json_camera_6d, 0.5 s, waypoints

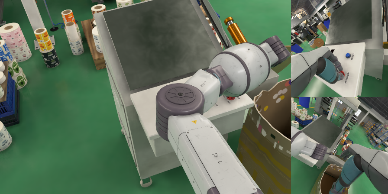R 544 -198 847, 11 74 67, -31 -61 73, 119, tips 21 -14 152, 30 130 154, 6 130 155. L 342 -24 1150, 10 74 67, 88 25 -40, 6, tips 22 -45 154, 30 -72 155, 6 -70 155. Camera 1581, -11 -74 -66
{"right": {"position": [0.544, -0.198, 0.847], "rotation": [-0.944, 0.286, -0.165, -0.312, -0.611, 0.728], "gripper": 0.119, "thumb": [0.021, -0.014, 0.152], "index": [0.030, 0.130, 0.154], "middle": [0.006, 0.130, 0.155]}, "left": {"position": [0.342, -0.024, 1.150], "rotation": [0.464, -0.630, 0.623, 0.880, 0.248, -0.405], "gripper": 0.006, "thumb": [0.022, -0.045, 0.154], "index": [0.030, -0.072, 0.155], "middle": [0.006, -0.070, 0.155]}}

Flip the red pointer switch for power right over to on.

{"right": {"position": [0.543, -0.198, 0.847], "rotation": [-0.944, 0.286, -0.165, -0.312, -0.610, 0.728], "gripper": 0.119, "thumb": [0.021, -0.014, 0.152], "index": [0.030, 0.130, 0.154], "middle": [0.006, 0.130, 0.155]}, "left": {"position": [0.345, -0.023, 1.150], "rotation": [0.935, -0.298, 0.191, 0.340, 0.608, -0.718], "gripper": 0.000, "thumb": [0.024, -0.067, 0.146], "index": [0.030, -0.059, 0.150], "middle": [0.006, -0.062, 0.152]}}
